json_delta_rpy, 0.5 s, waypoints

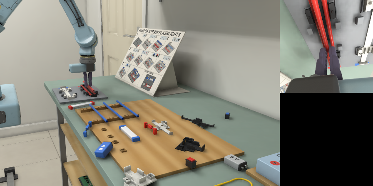R 473 70 46, 0 0 -100, -100 3 0, 6. Base. Camera 155 -1092 333, 42 87 -27, 90 -44 0

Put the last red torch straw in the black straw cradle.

{"arm": {"position": {"x": -0.5, "y": -0.9, "z": -5.1}, "rotation": {"roll": 0.2, "pitch": -0.1, "yaw": -0.2}, "grip": 0.00}}
